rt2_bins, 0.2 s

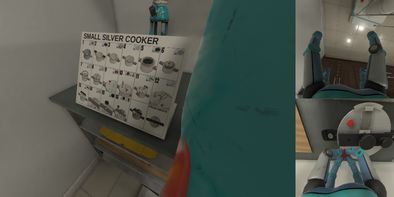R 351 -578 221, 0 -1 -100, 79 -62 1, 10, tips 0 -12 123, 12 0 123, 0 12 123, -12 0 123. L 302 298 145, 0 0 -100, -50 -87 0, 126, tips 0 73 123, 73 0 123, 0 -73 123, -73 0 123. Base. Head -60 38. Camera 119 -75 297, 39 -68 -62, -87 -50 0

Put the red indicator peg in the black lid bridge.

0 128 128 127 128 128 128 255 128 128 128 128 128 128 128 128 128 128 128 128 128 128 128 128 128 128 0 128 128 128 128 128 128 128 128 128 128 128 128 128 128 128 128 128
